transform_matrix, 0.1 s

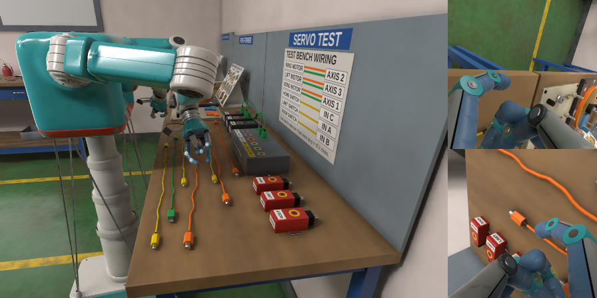R 352 -298 925, 16 -66 -73, 57 67 -48, 0, tips 0 26 79, 26 0 123, 0 26 124, 15 0 93. L 211 289 925, -16 66 -73, -81 34 48, 0, tips 0 -26 79, 25 0 123, 0 -25 124, 15 0 92. Base. Camera 249 -1000 1256, 21 90 -39, 97 -23 0
right matrix: -0.808 0.567 0.157 0.352 0.340 0.667 -0.663 -0.298 -0.481 -0.483 -0.732 0.925; gripper: 0.000; thumb: 0.000 0.026 0.079; index: 0.026 0.000 0.123; middle: 0.000 0.026 0.124; ring: 0.015 0.000 0.093
left matrix: -0.567 -0.809 -0.158 0.211 -0.668 0.338 0.663 0.289 -0.483 0.481 -0.732 0.925; gripper: 0.000; thumb: 0.000 -0.026 0.079; index: 0.025 0.000 0.123; middle: 0.000 -0.025 0.124; ring: 0.015 0.000 0.092
base: 0.000 0.000 0.000

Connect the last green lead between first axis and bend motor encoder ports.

right matrix: -0.808 0.568 0.156 0.353 0.340 0.667 -0.663 -0.299 -0.481 -0.483 -0.732 0.925; thumb: 0.000 0.023 0.084; middle: 0.000 0.025 0.124; ring: 0.019 0.000 0.083
left matrix: -0.567 -0.809 -0.157 0.212 -0.667 0.339 0.663 0.288 -0.483 0.481 -0.732 0.925; thumb: 0.000 -0.023 0.085; middle: 0.000 -0.024 0.124; ring: 0.018 0.000 0.084
base: 0.005 0.004 -0.113
